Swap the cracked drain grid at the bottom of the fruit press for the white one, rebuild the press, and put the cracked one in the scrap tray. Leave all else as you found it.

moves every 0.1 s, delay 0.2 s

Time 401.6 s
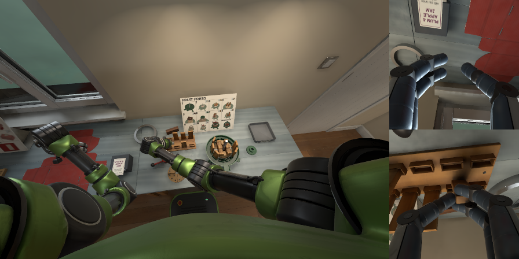C559 R452712348494590542401499488000t500494642i512508645m488502642e509639278 L351659314497598518401500484019t500519645i512482647m488482647e423651259 E494559

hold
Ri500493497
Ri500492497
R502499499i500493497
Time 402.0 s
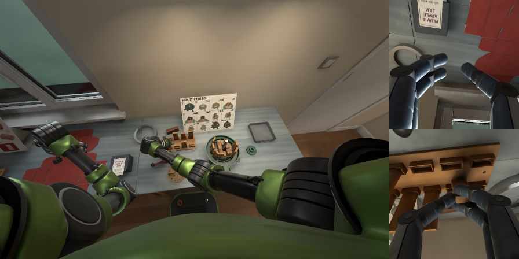C559 R452712347494591542401499488000t500494642i512508645m488502643e509639277 L351659314497598517401500484019t500519645i512482647m488482647e423651258 E494559

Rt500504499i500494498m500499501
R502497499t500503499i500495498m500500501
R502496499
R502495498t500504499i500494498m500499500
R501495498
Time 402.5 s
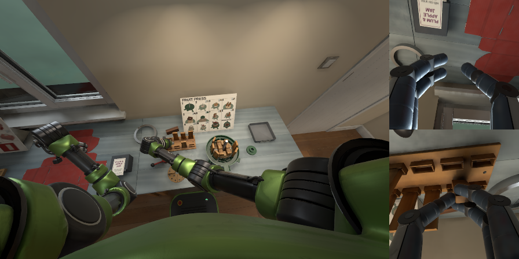C559 R452712347494591542401499488000t500494643i512509646m488502644e509640277 L351659314497598517401500484019t500519645i512482647m488482647e423651258 E494559

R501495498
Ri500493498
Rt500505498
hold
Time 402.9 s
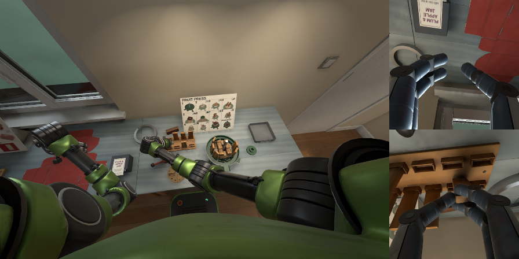C559 R452711347495591542401499488000t500494643i512509646m488503644e510640277 L351659314497598517401500484019t500519645i512482647m488482647e423651258 E494559

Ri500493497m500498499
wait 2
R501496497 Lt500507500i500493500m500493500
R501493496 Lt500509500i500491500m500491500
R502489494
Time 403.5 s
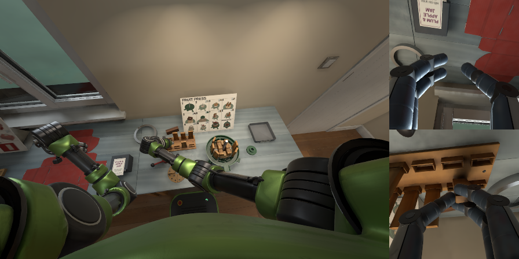C559 R452710346495591542401499489000t500494643i512508646m488502644e510640277 L351659314497598517401500484021t500520645i512482647m488481647e423651258 E494559

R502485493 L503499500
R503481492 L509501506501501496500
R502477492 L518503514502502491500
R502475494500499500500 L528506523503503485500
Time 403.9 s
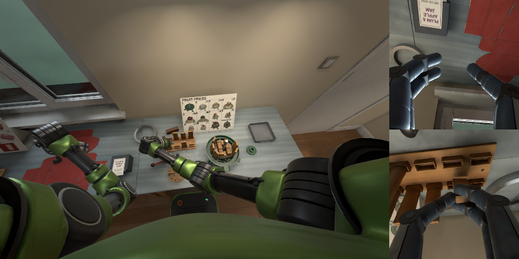C559 R452706345494591542401499488000t500494643i512508646m488502644e511642275 L351659315498598518401501484037t500528645i512474647m488474647e423651258 E494559

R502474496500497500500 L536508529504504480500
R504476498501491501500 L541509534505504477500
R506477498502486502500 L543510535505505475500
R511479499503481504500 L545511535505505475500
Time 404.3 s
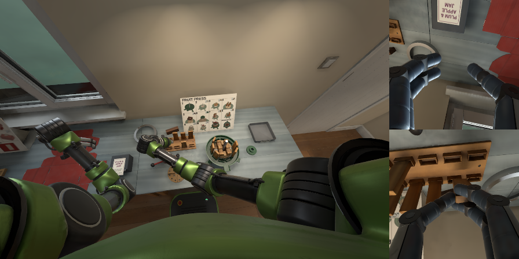C559 R453699343493591542401499485000t500494643i512508646m488502644e514643273 L361661323517596521403519488037t500528645i512474647m488473647e421650262 E494559

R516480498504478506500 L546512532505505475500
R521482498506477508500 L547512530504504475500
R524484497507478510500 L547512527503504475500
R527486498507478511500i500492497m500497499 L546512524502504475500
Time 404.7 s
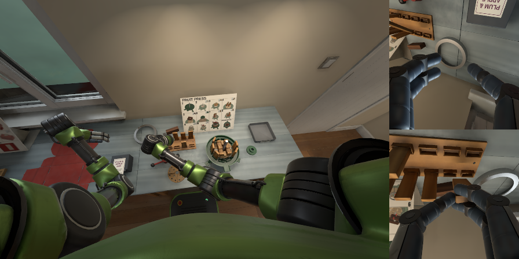C559 R456693343479588542407495464000t500494643i512508646m488502644e525649268 L376665334543587524411545494037t500528645i512474647m488473647e420649265 E494559

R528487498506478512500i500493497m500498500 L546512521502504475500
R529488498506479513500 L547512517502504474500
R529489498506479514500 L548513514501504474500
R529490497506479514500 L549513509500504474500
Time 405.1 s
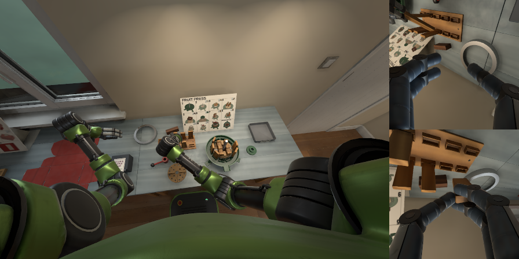C559 R463689343459582540419487443000t500494643i512508646m488502644e540654259 L390669341565572523426567499037t500528645i512474647m488473647e419648267 E494559

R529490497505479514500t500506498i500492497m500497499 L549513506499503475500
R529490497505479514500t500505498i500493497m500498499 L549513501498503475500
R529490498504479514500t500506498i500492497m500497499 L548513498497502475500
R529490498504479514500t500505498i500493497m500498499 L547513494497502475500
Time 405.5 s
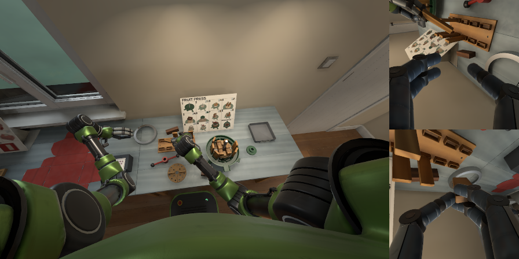C559 R471686342439573532437479425000t500494644i512508646m488502645e553656250 L405673344583552519447585501037t500528645i512474647m488473647e421649267 E494559

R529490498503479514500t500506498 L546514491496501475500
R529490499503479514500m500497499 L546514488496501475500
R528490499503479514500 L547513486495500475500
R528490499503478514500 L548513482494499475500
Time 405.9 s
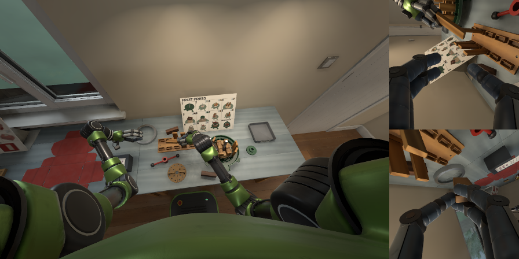C559 R479683341423562517459474413000t500495644i512508646m488502645e558655242 L420677342595528516472596498037t500528645i512474647m488473647e424650264 E494559

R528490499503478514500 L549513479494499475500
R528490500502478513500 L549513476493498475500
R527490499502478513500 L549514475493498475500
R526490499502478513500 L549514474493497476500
